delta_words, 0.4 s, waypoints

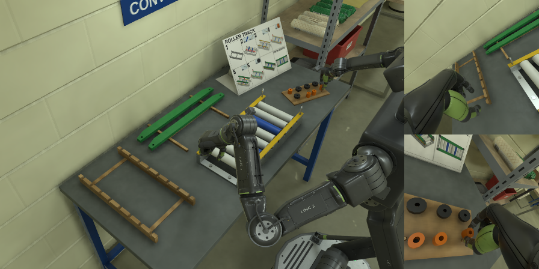R 647 1121 1527, 0 100 0, -1 0 100, 6, tips 15 31 124, 16 61 125, 6 43 70, -10 40 62, -21 39 57. L 36 884 808, 0 100 0, 87 0 -49, 17, tips 15 -24 125, 15 -69 126, 6 -43 74, -10 -40 66, -21 -39 60. Base. Camera 1156, 0 70 72, 100 0 0

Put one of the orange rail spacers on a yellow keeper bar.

R left 46 up 55 near 19 tipaway 0 close 6t502519493i503483493m500500496r500500496l500500497 L right 1 close 1t500500500i500500500m500500500r500500500l500500500 B500500500
